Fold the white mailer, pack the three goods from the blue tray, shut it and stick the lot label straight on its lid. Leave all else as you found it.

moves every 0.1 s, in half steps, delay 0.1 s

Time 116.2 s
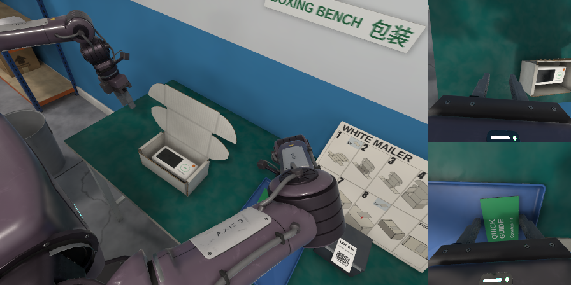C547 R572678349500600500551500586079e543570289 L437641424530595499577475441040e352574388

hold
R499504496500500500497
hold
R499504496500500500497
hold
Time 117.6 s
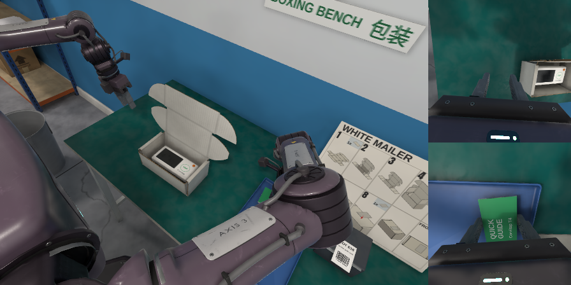C547 R572672348500600500551500586069e544566288 L437641424530595499577475441040e352574387

R496436497
hold
hold
hold
R497460496
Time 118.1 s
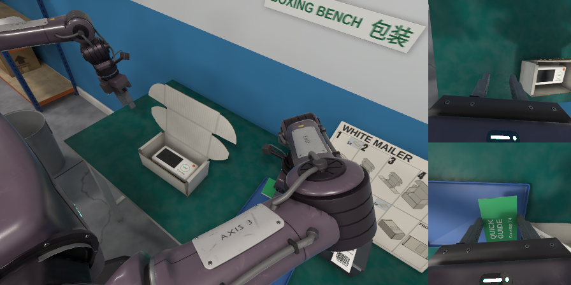C547 R572659349500600500551500586069e544558285 L437641424530595499577475441040e352574387

R487424492
R461432489
R431466485500502500500
R413488484500504500500 L500498498
R403498483500504500500
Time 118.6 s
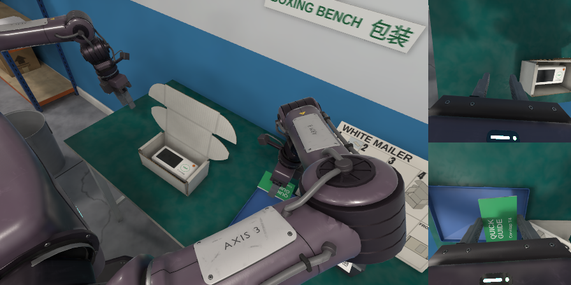C547 R566647347500600500552500586069e545550279 L437641424530595499577475441040e352573387

R398504480500504502500
R397504482500504502500
R397504484
R397504484500504500500
R399504488e491498523
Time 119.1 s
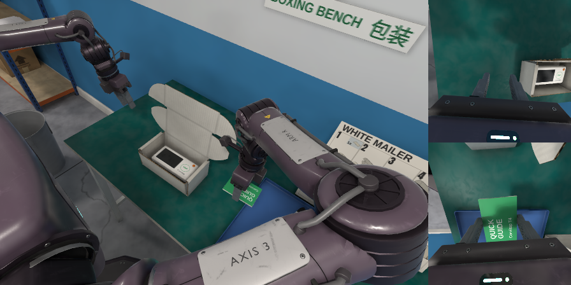C547 R536648343500600500555500584069e546549275 L437641424530595499577475441040e352573387

R402504495500502502500
R410500512500502502500
R417498531
R421498550
R423496562
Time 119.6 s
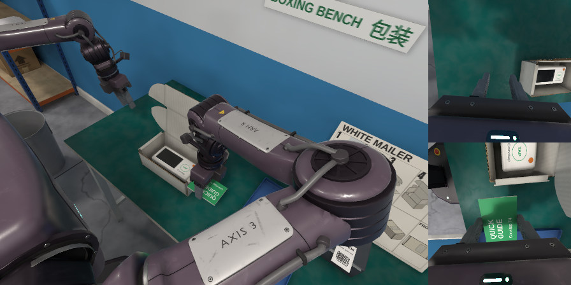C547 R510648345500600500557500582069e542549285 L437641424530595499577475441040e352574388

R423498564
R423500564
R430504567
R442508573
R457516581
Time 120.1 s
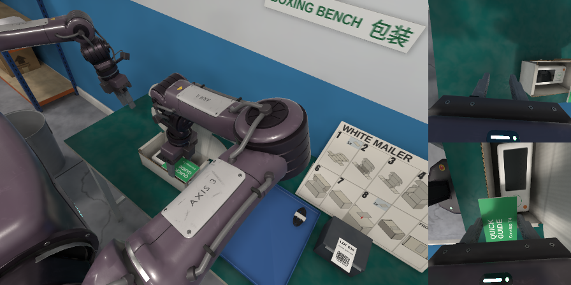C547 R489649363500600500557500582069e527552306 L437641424530595499577475441040e352574388

R471522581
R485514550
R496504514
hold
hold
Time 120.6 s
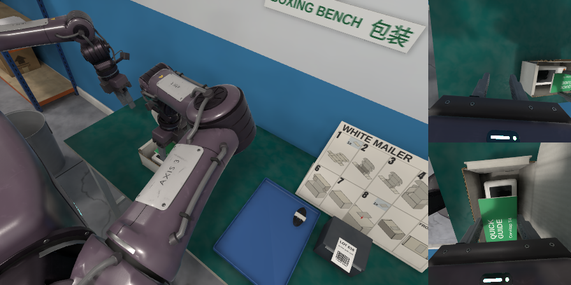C547 R481653380500600499557501582069e512557317 L437641424530595499577475441040e352574388

hold
R500498500
R502512500
R504534503
R504546503
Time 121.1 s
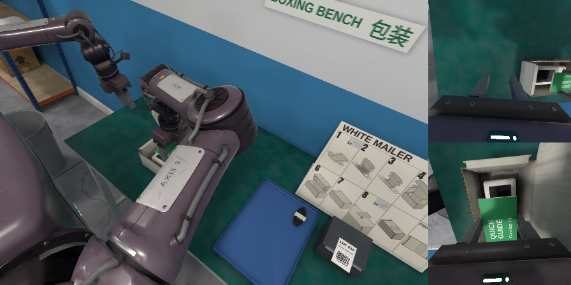C547 R481653379500600500557500582069e512557317 L437641424530595499577475441040e352574388

R502542500
R502534498
R503528496
R501520496
hold
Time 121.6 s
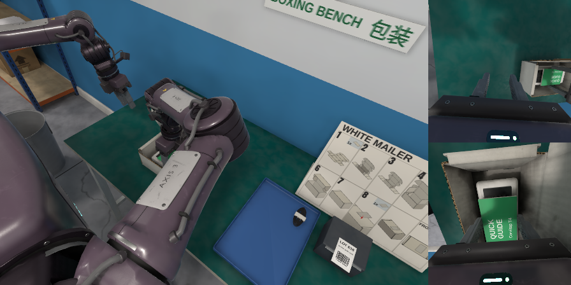C547 R482664380500600500557500582069e511564318 L437641424530595499577475441040e352574388

hold
hold
R501500496500500500509
hold
hold
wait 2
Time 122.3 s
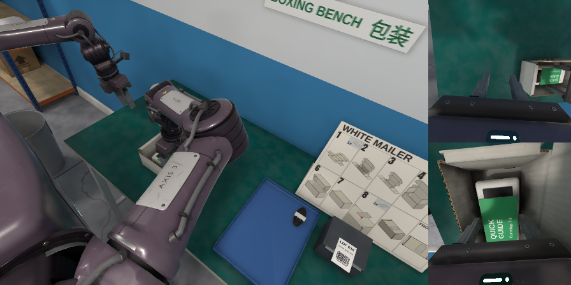C547 R482666380500600500557500582078e510565318 L437641424530595499577475441040e352574388

hold
R500486498
R500460500
R499440492
R501436478
R504442458
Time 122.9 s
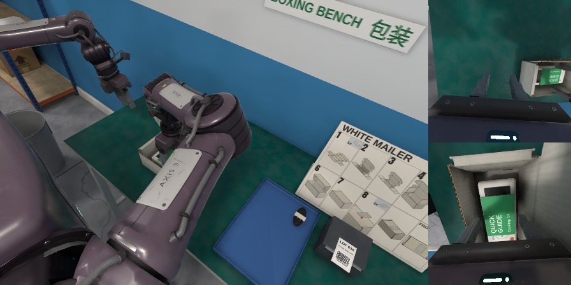C547 R482660381500600500557500582078e512560317 L437641424530595499577475441040e352574388

R506452438
R506466442
R502484470
R499496492
hold
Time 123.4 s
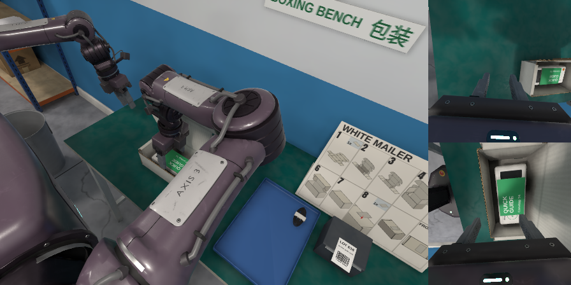C547 R483648369500600500557500582078e521553310 L437641423530595499577475441040e352574388

hold
R533496464500500500484e530490474
R568492430e560482444
R580490418e568482428
R575490419
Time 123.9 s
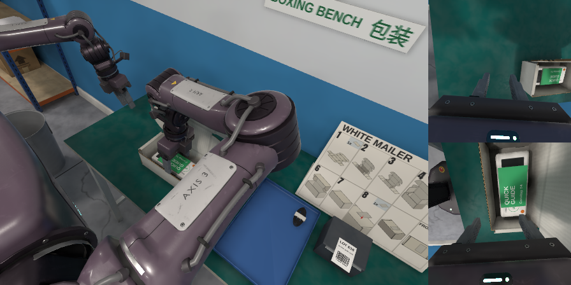C547 R490647362500600500557500582073e528550304 L436641424530595499577475441040e352574388

R573492425
R576492430500506498500
R586490443506528497500
R599488457511554493500
R606488466515564492500
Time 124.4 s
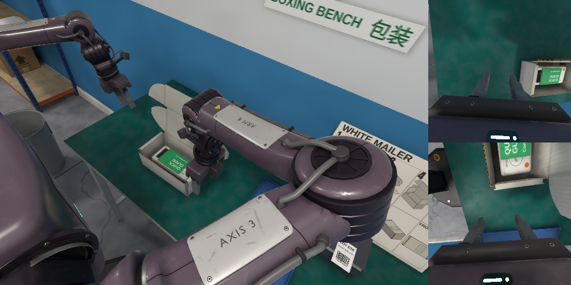C547 R512645344501600503564497576062e544548281 L437641424530595499577475441040e352574387

R609488472517566494500
R608494476519564496500
R606500480519562496500e515516433
R605506484520562499500e510516443
R605508488522560499500
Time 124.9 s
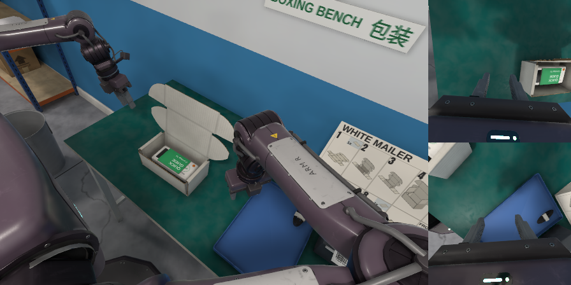C547 R542643337511598515596486524062e551552258 L437641424530595499577475441040e352574387

R604514492522556501500
R605518498522554503500
R607522500522554503500
R607526500524552503500
R605528502525550505500
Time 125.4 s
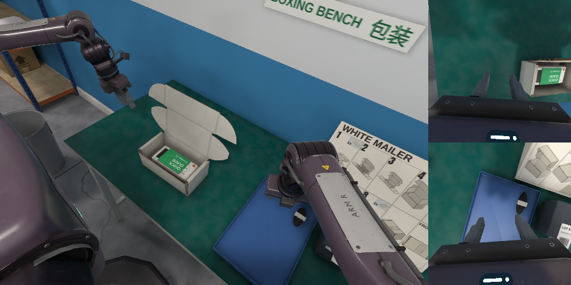C547 R571648336520594526594489467062e553559247 L437641424530595499577475441040e352573387

R595528501524546505500
R557516500516528504500
R516504500
hold
hold
